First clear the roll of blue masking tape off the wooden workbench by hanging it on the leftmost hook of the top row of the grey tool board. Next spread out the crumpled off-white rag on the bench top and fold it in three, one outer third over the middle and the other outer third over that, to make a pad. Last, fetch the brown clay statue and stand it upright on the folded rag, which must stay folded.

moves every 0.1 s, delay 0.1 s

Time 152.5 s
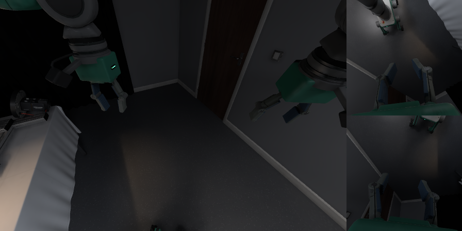C542 R560553307502597526400499508070e637500261 L459554318500600500401500513038e382481285 E508542

B560500501
B557500500
B553500500
B550500501
B546500501
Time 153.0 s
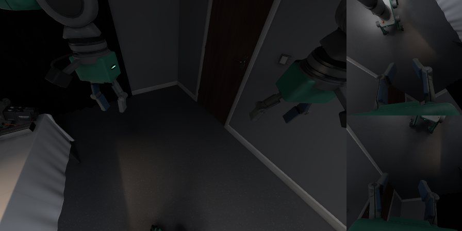C542 R560553307502597526400499508070e637500261 L459554318500600500401500513038e382481285 E508542

B543500500
B538500500
B534500500
B530500500
B525500500
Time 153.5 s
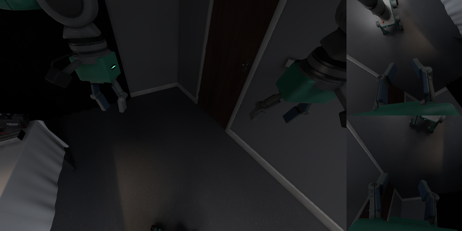C542 R560553307502597526400499508070e637500260 L459554318500600500401500513038e382481283 E508542

B520500500
B516500500
B512500501
B507500501
hold
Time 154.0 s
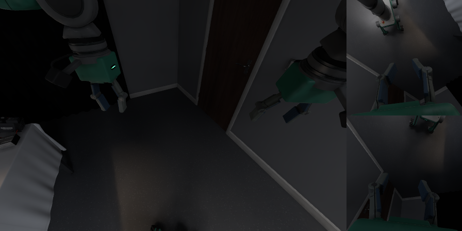C542 R560553307502597526400499508070e637500261 L459554318500600500401500513038e382481285 E508542

B502501503
B504501508
B507501513
B509501518
B512502524
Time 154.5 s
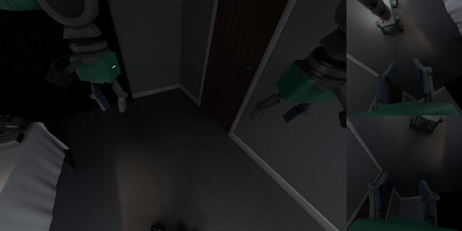C542 R560553308502596526400499508070e637500262 L459554318500600500401500513038e382481286 E508541

B515503529
B518503534
B520504539
B522504544
B524505548
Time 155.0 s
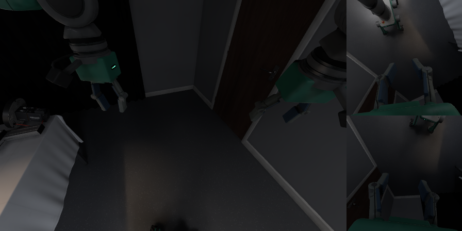C542 R560553308502597526400499508070e637500262 L459554318500600500401500513038e381481286 E508542

B527505552
B529506556
B531506561
B533507565
B535508568
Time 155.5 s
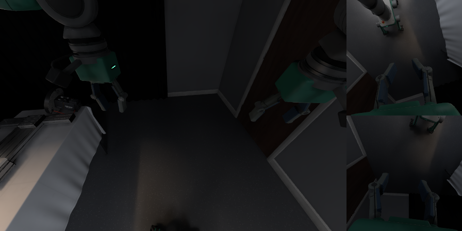C542 R560553308502597526400499508070e636500262 L459554318500600500401500513038e381481286 E508542

B536508571
B538508575
B539509577
B541509580
B541509582
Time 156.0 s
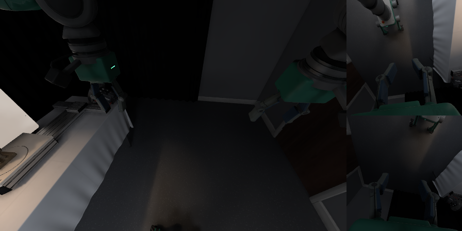C542 R560553308502597526400499508070e637500256 L458554318500600500401500513038e383481287 E508542

B542510584
B543511586
B544510587
B545510588
B545510588
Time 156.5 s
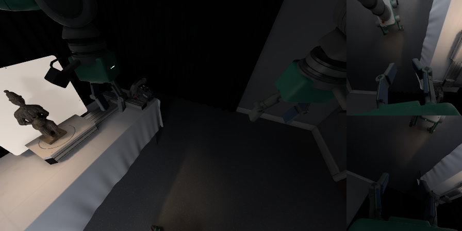C542 R560553308502597526400499508070e636500262 L458554318500600500401500513038e380481285 E508542

B545511589
B545511589
B545511589
B545510588
B544510588
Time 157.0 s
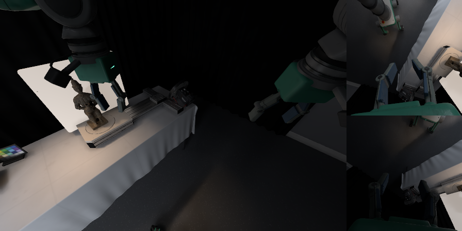C542 R560553308502597526400499508070e636500262 L458554318500600500401500513038e380481285 E508542

B544510587
B543510585
B542510583
B541509581
B540509578
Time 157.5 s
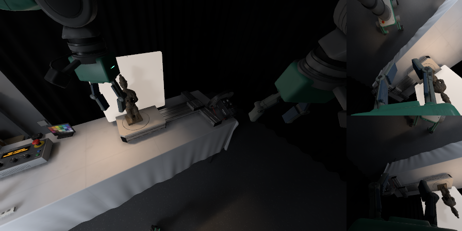C542 R560553308502597526400499508070e636500262 L458554318500600500401500513038e381481285 E508542

B538509576
B537508574
B535507570
B534507566
B532507563
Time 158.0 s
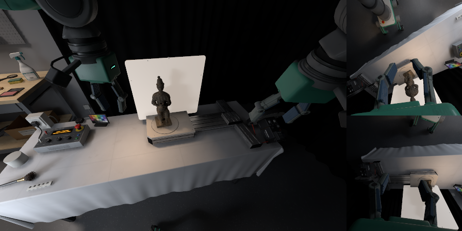C542 R560553307502597526400499508070e638500256 L459554318501600500401501513038e383481286 E508542

B530506559
B528506555
B526505551
B523505546
B521504542
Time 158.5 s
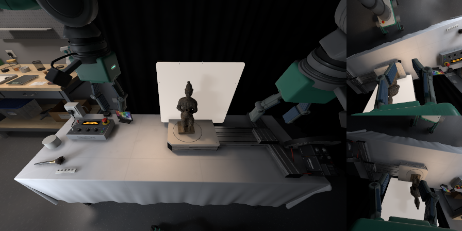C542 R560553307502597526400500508070e637500261 L459554318501600500401501513038e382481285 E508542

B519504537
B516503532
B514502527
B511501522
B509501517
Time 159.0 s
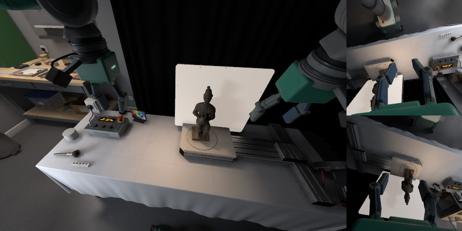C542 R560553307502597526400500508070e637500261 L459554318501600500401501513038e382481285 E508542

B506501511
B503501506
hold
hold
hold
